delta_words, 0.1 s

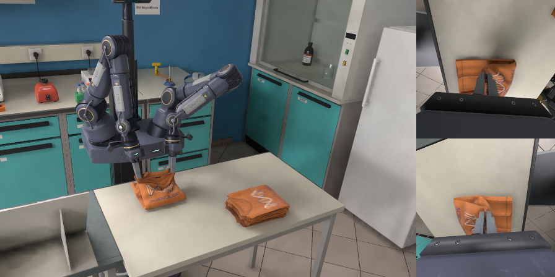R -247 813 1303, 24 95 -22, -41 30 86, 4. L -109 815 1369, 3 95 -32, 47 -30 -83, 5. Base. Camera 898, 3 43 90, 100 -6 0

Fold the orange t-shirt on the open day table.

R left 2 down 6 away 3 tipnear 1 close 3 L left 3 down 6 away 3 tipaway 0 close 2
